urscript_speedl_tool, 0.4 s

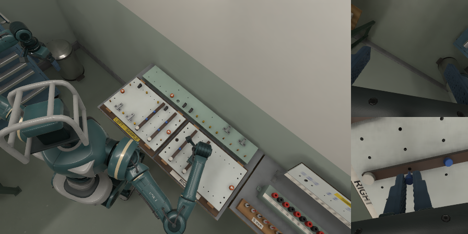R 187 1002 197, 0 100 0, 66 0 75, 12. L -581 853 636, 0 100 0, -94 0 34, 110. Base. Camera 1047, 8 91 40, 100 -9 0

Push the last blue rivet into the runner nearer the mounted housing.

speedl(in_tool([-0.002, 0.000, 0.033, 0.00, 0.00, 0.00]), a=5) # right
rq_move(255) # right
speedl(in_tool([0.000, 0.000, 0.000, 0.00, 0.00, 0.00]), a=5) # left
rq_move(0) # left
set_base([0.000, 0.000, 0.000])
